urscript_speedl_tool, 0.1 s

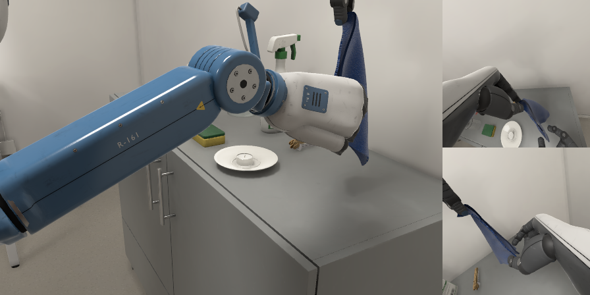R 190 227 717, 26 51 82, 96 0 -30, 14, tips 22 43 176, 29 97 178, 2 60 104, -17 57 94, -31 55 85. L 218 58 797, 11 99 -8, -53 0 -85, 0, tips 22 -55 178, 24 -76 179, 9 -64 89, -14 -60 79, -31 -60 72. Camera 412, 0 37 93, 100 0 0

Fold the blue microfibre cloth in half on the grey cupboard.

speedl(in_tool([0.000, 0.000, 0.000, 0.00, 0.00, 0.00]), a=5) # right
rq_move(239) # right
set_thumb([0.002, 0.016, 0.000]) # right
set_index([0.000, 0.000, 0.000]) # right
set_middle([0.000, 0.000, 0.000]) # right
set_ring([0.000, 0.000, 0.000]) # right
set_little([0.000, 0.000, 0.000]) # right
speedl(in_tool([0.000, 0.000, 0.000, 0.00, 0.00, 0.00]), a=5) # left
rq_move(255) # left
set_thumb([0.000, 0.000, 0.000]) # left
set_index([0.000, 0.000, 0.000]) # left
set_middle([0.000, 0.000, 0.000]) # left
set_ring([0.000, 0.000, 0.000]) # left
set_little([0.000, 0.000, 0.000]) # left
